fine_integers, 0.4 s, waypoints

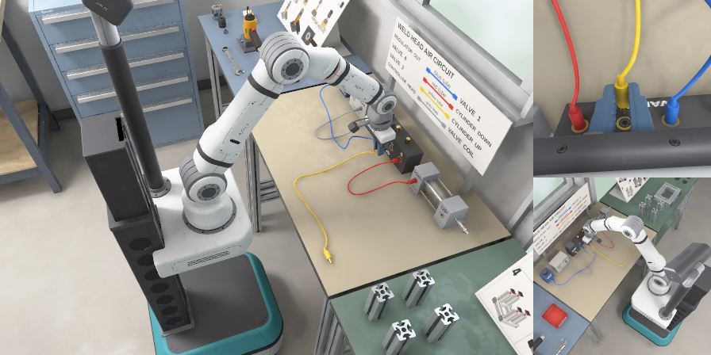R 642 25 53, 17 0 -99, -2 100 0, 13. Base. Camera -8 -802 1059, 20 62 -76, 95 -32 -1
64184,2512,5318,-288,29700,20,1252,0,0,0

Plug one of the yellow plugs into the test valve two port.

66253,2430,5356,-268,29711,16,0,2,-2,0
